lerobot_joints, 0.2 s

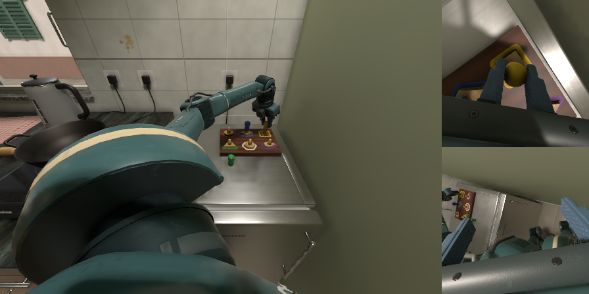R joints 31 132 44 96 -27 99 -126, 187 -237 579, 60 31 -74, -2 -92 -40, 110. L joints 72 57 -61 53 -109 75 6, 595 550 81, 34 8 -94, 22 -98 0, 25. Torso joints 378. Base. Head 60 38. Camera 73 75 468, 39 68 -62, 87 -50 0
{"right_j1.pos": 30.5, "right_j2.pos": 131.8, "right_j3.pos": 44.3, "right_j4.pos": 96.5, "right_j5.pos": -27.4, "right_j6.pos": 98.6, "right_j7.pos": -125.6, "right_grip.pos": 100, "left_j1.pos": 71.9, "left_j2.pos": 56.6, "left_j3.pos": -60.6, "left_j4.pos": 52.9, "left_j5.pos": -108.6, "left_j6.pos": 74.6, "left_j7.pos": 6.0, "left_grip.pos": 22, "t1.pos": 378.0, "forward.pos": 0.0, "left.pos": 0.0, "turn_left.pos": 0.0, "pan.pos": 60.0, "tilt.pos": 38.1}

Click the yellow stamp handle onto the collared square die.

{"right_j1.pos": 30.5, "right_j2.pos": 131.8, "right_j3.pos": 44.3, "right_j4.pos": 96.5, "right_j5.pos": -27.4, "right_j6.pos": 98.6, "right_j7.pos": -125.6, "right_grip.pos": 100, "left_j1.pos": 72.0, "left_j2.pos": 56.3, "left_j3.pos": -60.8, "left_j4.pos": 52.6, "left_j5.pos": -108.7, "left_j6.pos": 74.8, "left_j7.pos": 5.9, "left_grip.pos": 0, "t1.pos": 378.2, "forward.pos": -0.2, "left.pos": -0.2, "turn_left.pos": 0.0, "pan.pos": 60.0, "tilt.pos": 38.1}
